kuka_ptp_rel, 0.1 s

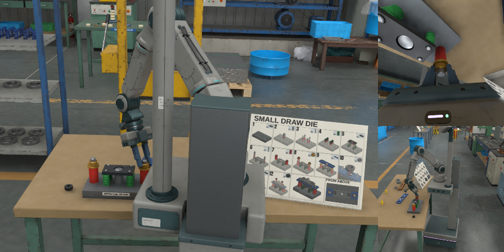R joints -47 42 8 115 -6 47 7, 277 291 115, -25 -32 -91, 79 -62 0, 28. Torso joints 616. Base. Camera -1068 -55 809, 92 13 -37, 15 -99 3

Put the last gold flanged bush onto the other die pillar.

GRIP(18.4)
